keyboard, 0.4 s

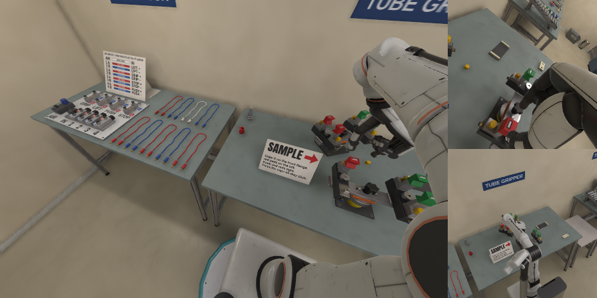R 487 390 335, -1 100 1, 93 2 -38, 29, tips 21 31 177, 21 102 178, 9 61 105, -14 57 94, -30 55 84. Base. Camera 643, 0 76 65, 100 0 0

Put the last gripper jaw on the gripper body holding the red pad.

> d1 x1 B -10 44 0.0
